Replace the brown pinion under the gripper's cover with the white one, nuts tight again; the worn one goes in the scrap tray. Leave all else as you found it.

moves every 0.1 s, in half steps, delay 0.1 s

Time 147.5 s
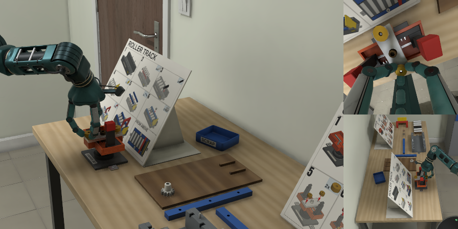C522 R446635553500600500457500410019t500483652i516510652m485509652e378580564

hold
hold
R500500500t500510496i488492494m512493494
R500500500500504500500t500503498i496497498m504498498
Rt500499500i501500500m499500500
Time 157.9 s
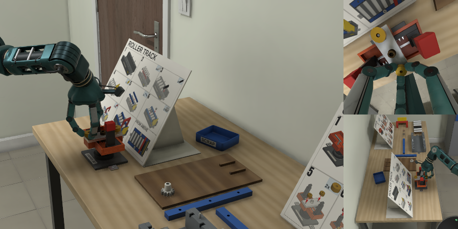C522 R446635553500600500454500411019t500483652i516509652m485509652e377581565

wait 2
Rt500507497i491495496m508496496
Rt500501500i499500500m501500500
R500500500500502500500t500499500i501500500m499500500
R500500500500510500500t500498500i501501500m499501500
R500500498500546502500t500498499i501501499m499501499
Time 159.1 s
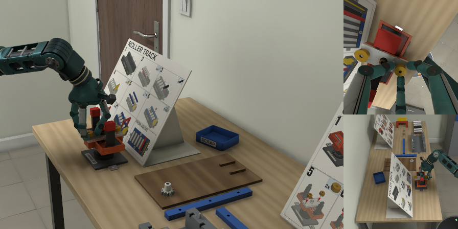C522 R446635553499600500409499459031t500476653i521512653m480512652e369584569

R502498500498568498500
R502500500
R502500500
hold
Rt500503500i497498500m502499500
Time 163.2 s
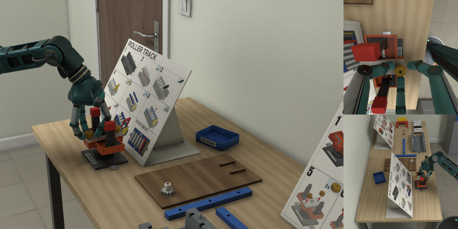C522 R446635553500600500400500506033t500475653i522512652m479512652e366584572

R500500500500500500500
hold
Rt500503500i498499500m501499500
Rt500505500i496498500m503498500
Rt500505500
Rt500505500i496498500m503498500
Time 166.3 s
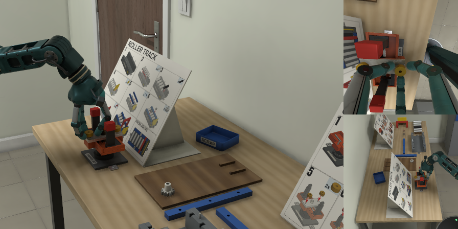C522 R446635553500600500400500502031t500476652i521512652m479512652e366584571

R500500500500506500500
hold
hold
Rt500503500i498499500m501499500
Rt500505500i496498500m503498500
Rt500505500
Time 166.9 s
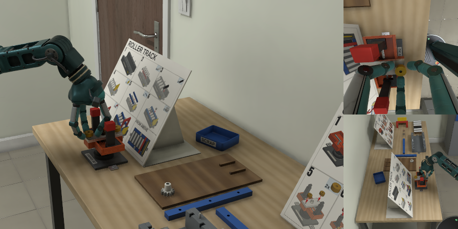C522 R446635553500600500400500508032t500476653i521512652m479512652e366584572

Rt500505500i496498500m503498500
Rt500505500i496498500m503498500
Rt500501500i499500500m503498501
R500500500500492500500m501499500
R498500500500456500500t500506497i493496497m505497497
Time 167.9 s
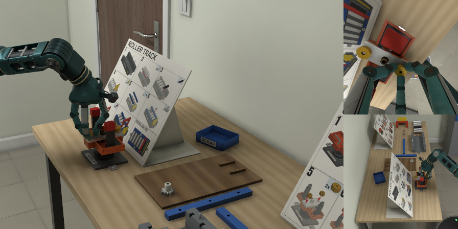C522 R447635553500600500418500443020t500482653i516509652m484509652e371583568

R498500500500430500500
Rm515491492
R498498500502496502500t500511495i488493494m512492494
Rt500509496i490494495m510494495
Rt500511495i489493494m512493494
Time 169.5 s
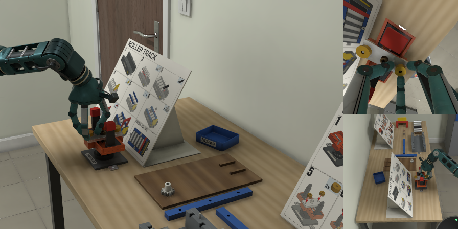C522 R446635553499600500409499459032t500475652i521512653m479512652e369583569

R504498501499566496500
R502500502498528498500
R500500500
hold
Rt500502500i497498500m502499500
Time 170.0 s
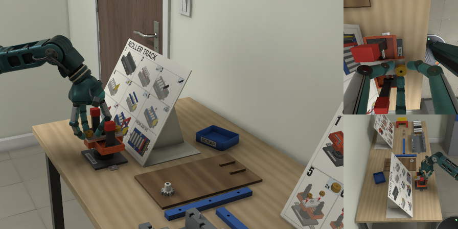C522 R446635553500600500400500508033t500475652i521512653m479512652e366584572

Rt500504500i495497500m504498500
Rt500504500
Rt500504500i495497500m504498500
Rt500504500i495497500m504498500
Rt500504500i499500499m499500500
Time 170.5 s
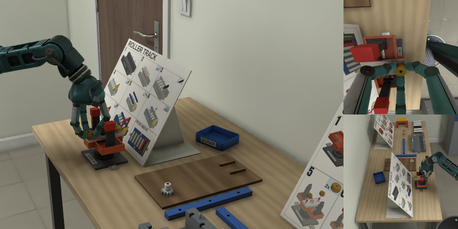C522 R446635553500600500400500508023t500480652i517510653m482510653e366584572

R500500500500492500500t500501499i496498498m503498498
R500502500502456502500t500506497i490494494m510494495
R498502500502416502500t500511495i483491491m516491492
R500500500500392500500t500512494i482490490m516491491
R500500500500386498500t500512494m515491492
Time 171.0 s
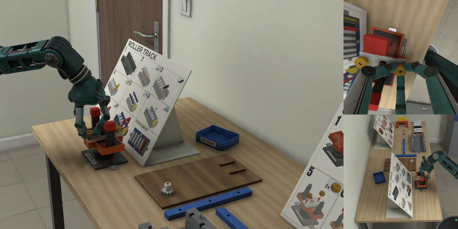C522 R446635553499600500405499470020t500481652i515509652m484509652e367584570

R500500500502386500500
R502498500502394500500
R502498500502430500500
hold
R500498502500494500500
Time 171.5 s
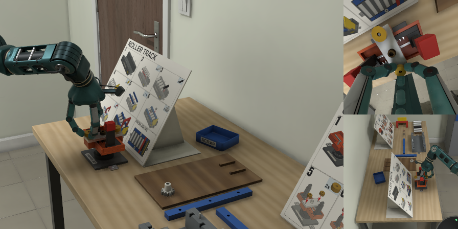C522 R446635553500600500456500410019t500482652i515508652m484509652e378581564

hold
hold
R500500502500502500500t500509496i488493494m511493494
R500500502500504500500t500503499i496497498m504498498
Rt500499500i501500500m499500500
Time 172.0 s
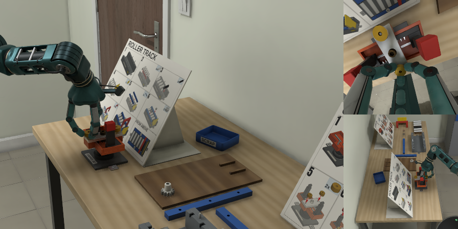C522 R446635553500600500457500410020t500481652i515509652m484509652e379580564

R500500500500510500500t500499500
R500500500500546500500t500498500i501501500m499501500
R500500500500584500500t500498500i502501500m498501500
R498500502498606500500t500497500m498501500
R498500502498612500500i503501500
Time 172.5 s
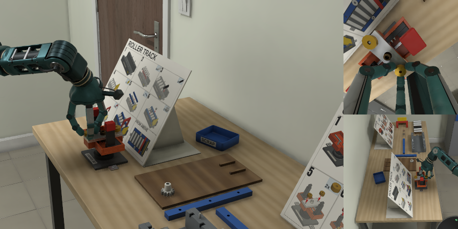C522 R446635553499600500425500434026t500478652i518510653m481511652e374582566

R500500500498612500500i503502500m498501500
R502498500498604498500
R502498500498566498500
R502500500500526498500t500499500
hold
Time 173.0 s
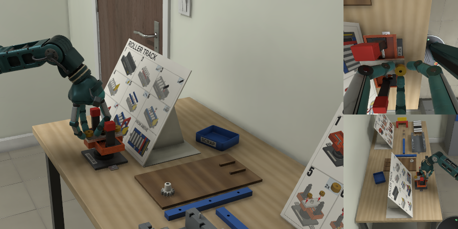C522 R446635553500600500400500507031t500476652i521512653m479512652e366584572

hold
Rt500502500i497498500m502499500
Rt500504500i495497500m504498500
Rt500504500
Rt500504500i495497499m504498500
Rt500504500i499499499m504498500
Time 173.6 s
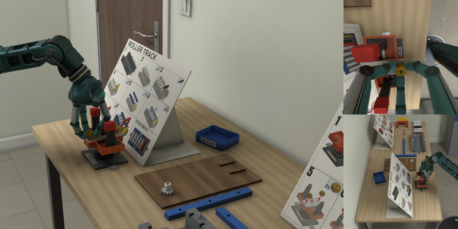C522 R446635553500600500400500507025t500479652i517510653m482510652e366584572

Rt500504500m499500500
Rt500502499i495497498m504498498
Rt500506497i488493495m510494495
Rt500510495i484491492m516491492
Rt500510495
R500500502500494500500t500510495
R498500502500456500500i485492492m515492492
R498500502500416502500t500510495
R498500500500392500500t500511495i484491491m516491491
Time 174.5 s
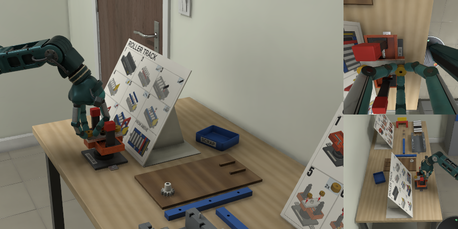C522 R446635553500600500400500503019t500482652i515509652m484509652e366584571

R498500500502386500500
R498500500502386500500
R498500500502394500500
R498500500502430500500
hold
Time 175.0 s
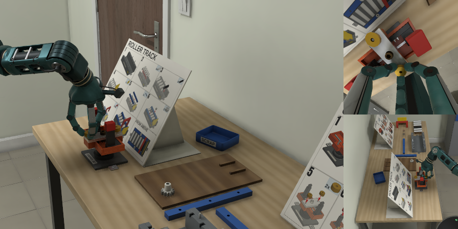C522 R447635553500600500446500416019t500482652i515509652m484509652e376581565

hold
hold
Rt500506497i492496496m508495496
Rt500501500i499500500m501500500
R498500500500502500500t500499500i501500500m499500500
R498500500498510500500t500498500i501501500m499501500
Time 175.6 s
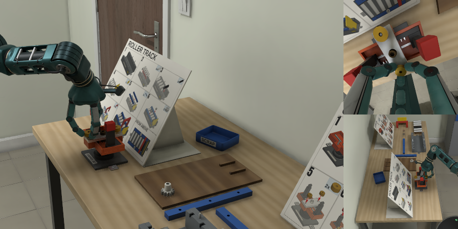C522 R447635553500600500456500410021t500481652i516509652m483510652e379580564

R498500500498546500500t500498500i501501500m498501500
R498500500500586500500t500498500i502501500m498501500
R498500502500608500500t500497500i503502500m497502500
R500500502500612500500
R502498500498610498500t500499500
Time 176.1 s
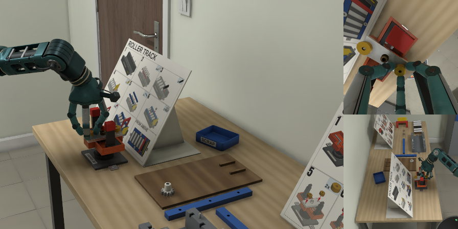C522 R446635553499600500413499451029t500477652i519511653m480511652e371583568

R502498500498604498500i502501500
R502498500498568498500t500499500
hold
hold
R500500500500500500500
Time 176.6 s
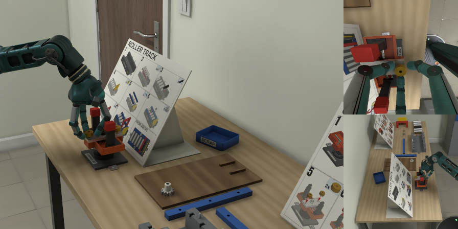C522 R446635553500600500400500508032t500476652i521512653m479512652e366584572

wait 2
Rt500502500i497498500m502499500
Rt500504500i495497500m504498500
Rt500504500
Rt500504500i495497500m504498500
Rt500504500i495497500m501500500
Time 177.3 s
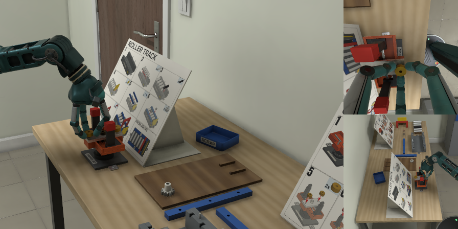C522 R446635553500600500400500508024t500479652i517510653m482510653e366584572

Rt500504501i499500500
Rt500503498i495497497m505497497
Rt500507496i489494493m512493494
Rt500511494i483490490m518490491
Rt500512494m517490491
R500500500500492500500
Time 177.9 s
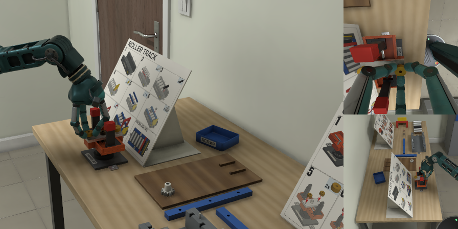C522 R446635553500600500400500508020t500482652i515509652m484509652e366584572

R500500500500456500500
R500500500500416500500
R500500500500392500500
R500500500502386500500
R500500500502386500500
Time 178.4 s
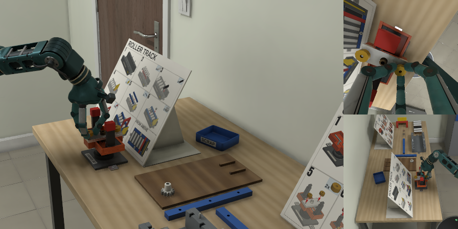C522 R446635553500600499413500451019t500482652i515509652m484509652e369584569

R500500500500394500500
R500500500500430500500
hold
hold
hold
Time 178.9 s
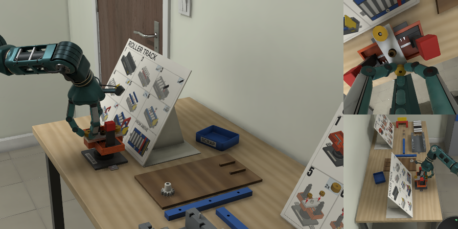C522 R446635553500600500457500410019t500482652i515509652m484509652e378580564

Rt500506497i492495496m508495496
R500500502500502500500t500501500i499500500m501500500
Rt500499500i501500500m499500500
R500500502500510500500t500498500i501501500m499501500
R498500500500546500500t500498500i501501500m499501500
R498500500500584500500t500497500i502501500m498501500
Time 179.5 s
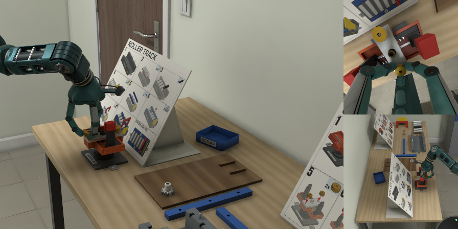C522 R446635553500600500451500413024t500479652i517510653m482510652e378581564

R500500500500606500500t500497500i502501500m498501500
R500500502498612500500
R500500502498612500500i503502500m498501500
R502498500498604498500
R504498501498568498500
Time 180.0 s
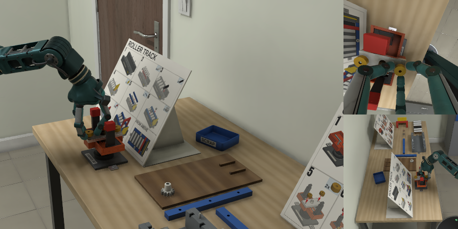C522 R446635553499600500401499487030t500476652i520511653m480512652e368584570

R502500500500528498500
R500500500t500499500
hold
Rt500502500i497498500m502499500
Rt500504500i495497500m504498500
Rt500504500m504498500
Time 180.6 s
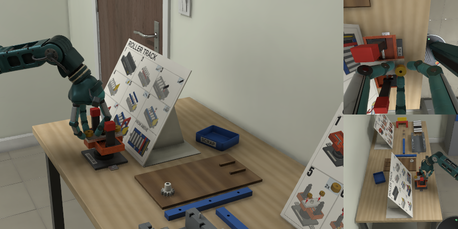C522 R446635553500600500400500508032t500475652i521512653m479512652e366584572

Rt500504500i495497500m504498500
Rt500504501i495497500m504497500
Rt500499500i499500499m504497500
Rt500504498i493496496m506497497
Rt500509495i487493492m511493493
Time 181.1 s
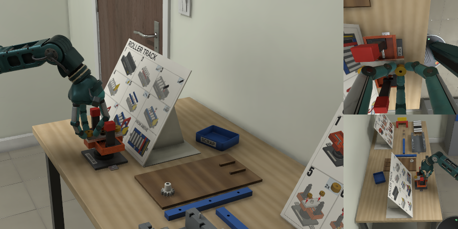C522 R446635553500600500400500508022t500480653i517510653m484510653e366584572

R500500500500492500500
R500500500500456500500i488493494
R500500500500416502500
R498500500500392500500
R498500500500386500500t500509496i487492493m512493493
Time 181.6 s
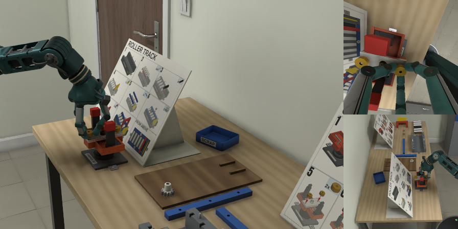C522 R446635553499600499405499469020t500481652i515509652m484509652e367584570

R500500500502386500500t500510495i485491492m514492492
R500498500502394500500t500512495i484490491m515491492
R498498500502430500500
hold
Rt500509496i486492493m513492493
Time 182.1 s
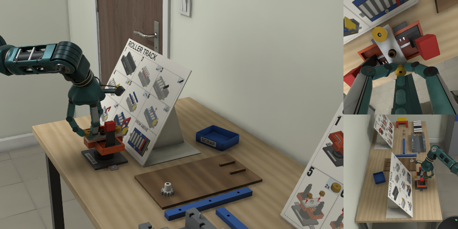C522 R447635553500600500456500410019t500482652i515509652m484509652e378581564

Rt500507497i489493495m511494495
Rt500505498i491495496m508495496
Rt500502499i497498499m503498499
R498500500500502500500t500500499i500500499m499500500
Rt500499500i501500500
R498500500500510500500t500499500i501501500m499501500
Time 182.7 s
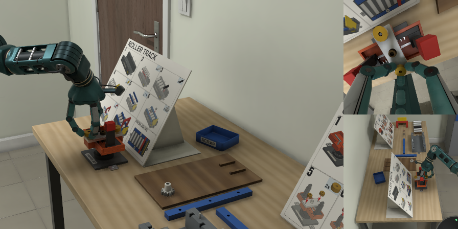C522 R446635553500600500456500410023t500480652i517510653m483510652e378580564

R498500500500546500500t500498500i502501500m498501500
R500500500498584500500t500497500i503501500m497502500
R500500502498606500500
R500498502500612500500i503501500
R500498502500612498500t500499500m499501500
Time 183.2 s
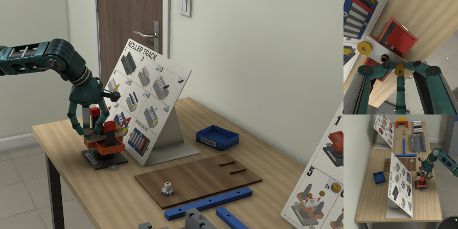C522 R446635553499600500413499450029t500477652i519511653m480511652e372583568

R502498500498604498500
R502500500498568498500
R502500500
hold
Rm499500500
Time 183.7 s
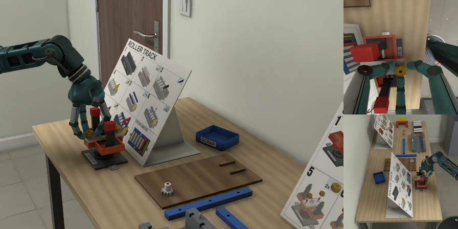C522 R446635553500600500400500508032t500476652i521512653m479512652e366584572

Rt500502501i497498500m502499500
Rt500504501i495497500m504498500
Rt500505500
Rt500506500i495497500m504498500
Rt500506500i495497500m504497500
Rt500503499i496498498m504498498
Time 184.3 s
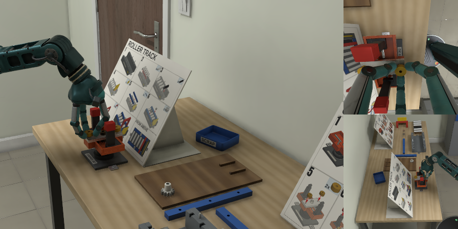C522 R446635553500600500400500507022t500481653i516509653m482510653e366584572

Rt500507496i490494494m510494495
Rt500512493i484491490m516491491
R500500500500494500500t500513493i483491490m516491491
R500500500500456500500
R500500500500416500500
R500500500500392500500
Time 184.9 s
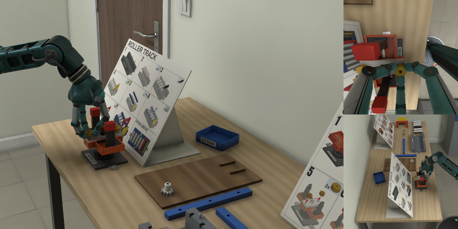C522 R446635553500600500400500496019t500482652i515509652m484509652e366584571

R500500500502386500500i485491491
R500500500502386500500
R500498500500394500500
R500498502500430500500
hold
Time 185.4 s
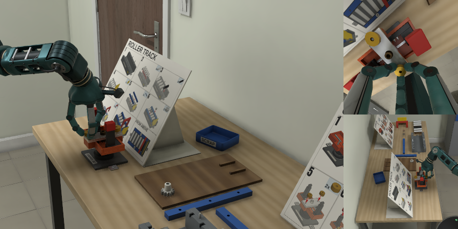C522 R446635553500600500439500421019t500482652i515509652m484509652e376581565

hold
hold
Rt500506497i492495496m508495496
R500498500500502500500t500501500i499500500m501500500
Rt500499500i501500500m499500500
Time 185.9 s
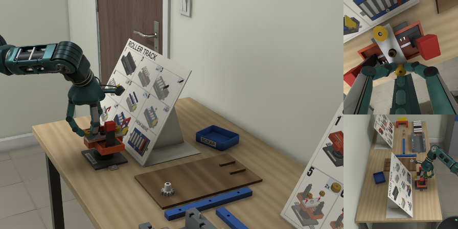C522 R446635553500600500456500410020t500481652i515509652m484509652e378580564

R500500500500510500500t500499500i501501500m499501500
R498500500500546500500t500498499i501501499m499501499
R498500500500584500500t500497499i502501499m498501499
R500500500500606500500t500496500i503502500m497502500
R500500500498612500500t500497500m498501500
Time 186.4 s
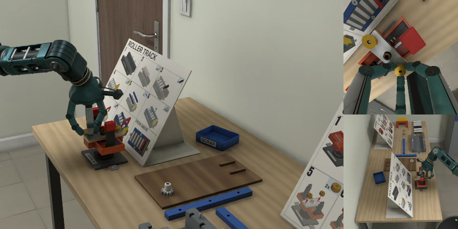C522 R446635553499600500425500434027t500478652i518510652m481511652e374582566

R500500502498612500500t500499500i503502500
R500500502498604498500i502501500m499500500
R502498500498568498500
hold
Rm499500501
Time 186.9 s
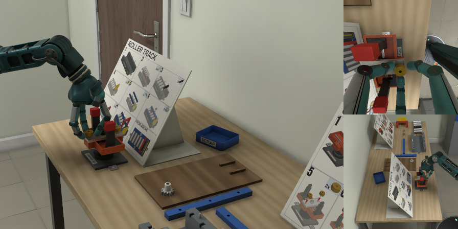C522 R446635553500600500400500507032t500476652i521512652m479512652e366584572

R500500500500500500500t500500501
hold
hold
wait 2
Rt500506500i497498501m505497500
hold
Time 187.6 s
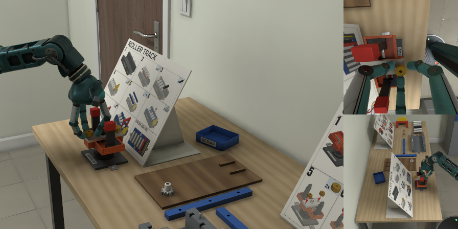C522 R446635553500600500400500508032t500476653i521512652m479512653e366584572

Rt500506499i496498500m505497499
Rt500501500i495497500m505497500
Ri495497500m501499500
Rt500502499i499499499m501499499
Rt500507497i494496496m507496496
Rt500511495i489494493m513493493
